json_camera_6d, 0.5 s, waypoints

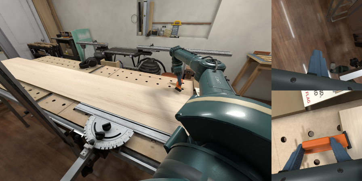R 321 -69 726, 32 85 42, -39 52 -76, 61. L -433 188 198, -23 66 72, 81 -28 51, 0. Base. Head -45 35. Camera 433, 0 -82 -57
{"right": {"position": [0.321, -0.069, 0.726], "rotation": [0.866, -0.082, -0.493, -0.386, 0.517, -0.764], "gripper": 0.061}, "left": {"position": [-0.433, 0.188, 0.198], "rotation": [-0.538, -0.699, 0.472, 0.812, -0.278, 0.513], "gripper": 0.000}, "base": [0.000, 0.000, 0.000], "head": [-0.784, 0.611]}

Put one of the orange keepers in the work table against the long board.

{"right": {"position": [0.341, -0.064, 0.721], "rotation": [0.702, -0.369, -0.610, -0.384, 0.525, -0.759], "gripper": 0.052}, "left": {"position": [-0.433, 0.188, 0.198], "rotation": [-0.538, -0.698, 0.472, 0.812, -0.279, 0.513], "gripper": 0.000}, "base": [0.000, 0.000, 0.000], "head": [-0.783, 0.611]}
